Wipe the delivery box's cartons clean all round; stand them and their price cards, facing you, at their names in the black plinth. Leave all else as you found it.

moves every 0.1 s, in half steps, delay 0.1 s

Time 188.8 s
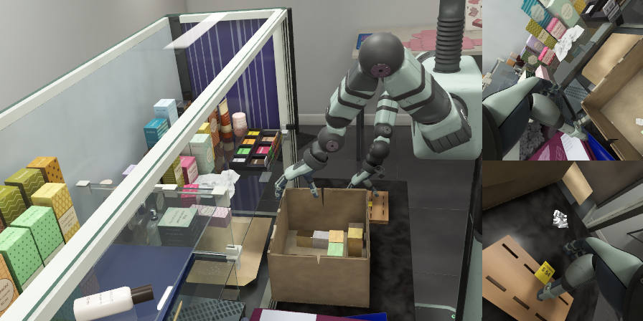C529 R586768643523597495405523522080t513492604i517587605m503589605r489589602e622665688 L520690535500600500597500477081t513510603i518411604m503411605r489410602e565585493

R490498503494500476500t500511501i500488501m500490500r500490500
R490496503494500472500t500511500i500489500m500489500r500490500
R490496503494500470500t500511500i500489500m500489500r500489500
R490496503494500468500t500510500i500489500m500489500r500489500
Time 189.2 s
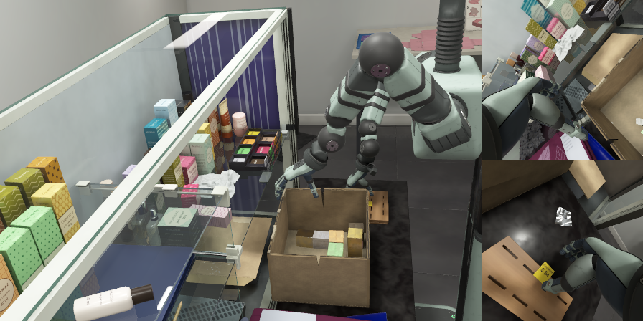C529 R584768644540591490411541520056t513506605i517571605m504577605r490577602e613664687 L520690535500600500597500477081t513510603i518411604m503411605r489410602e565585493

R492498503494500468500t500510500i500490500m500489500r500489500e455506481
R494502502494500468500t500510500i500489500m500489500r500489500
R498506500494500470500t500509500i500494500m500489500r500489500
R498508500494500472500t500509500i500494500m500489500r500489500
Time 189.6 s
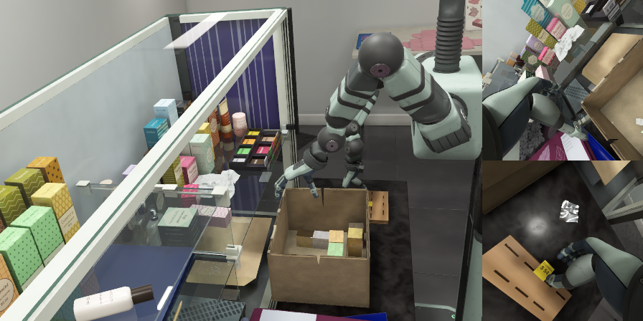C529 R583768644561578485424562518030t513518605i517558606m504563606r490564603e604665682 L520690535500600500597500477081t513510603i518411604m503411605r489410602e565585493

R500508500494500474500t500504500m500494500r500494500
R500506500497500480500t500500499i500498500m500499500r500496500
R500502498499498486500t500505498i500496499m500499499
R502500498t500501500i500499500m500498500
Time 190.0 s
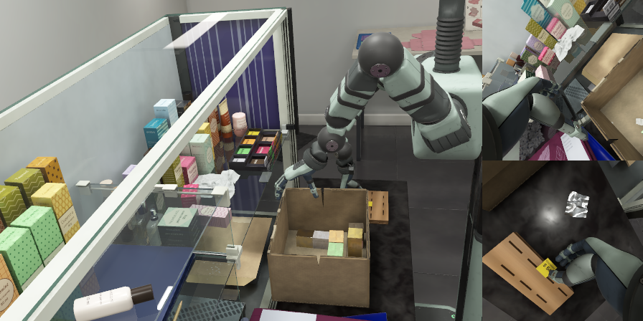C529 R583769644573566482436575515020t513523604i517554605m504556606r490555603e597667678 L520690535500600500597500477081t513510603i518411604m503411605r489410602e565585493

Rt500501500i500499500m500499500
Rt500504499i500497499m500498499
Rt500500501i500501500m500499500
hold
Rt500498501
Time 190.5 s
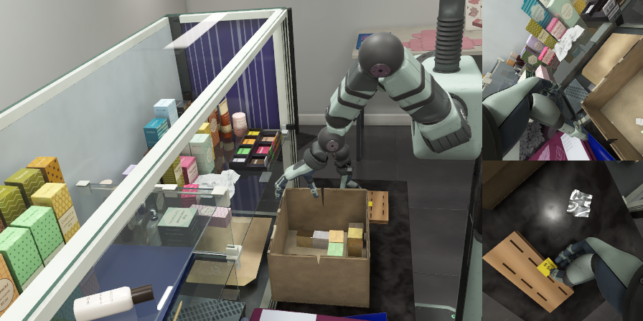C529 R583769644574565483437576515015t513525605i517553605m504554605r490554603e596667677 L520690535500600500597501477081t513510603i518411604m503411605r489410602e565585493

R502502500
R502506500
R502508500
R502510500
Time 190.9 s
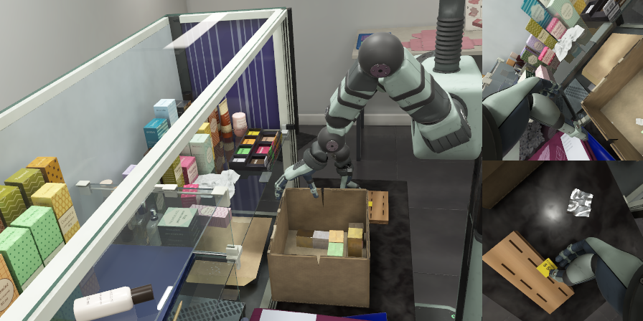C529 R583770644574565483437576515016t513525605i517554605m504554605r490554603e596668677 L520690535500600500597500477081t513510603i518411604m503411605r489410602e565585493

R502510498498500500500
R502510498
R504510500
R504510500
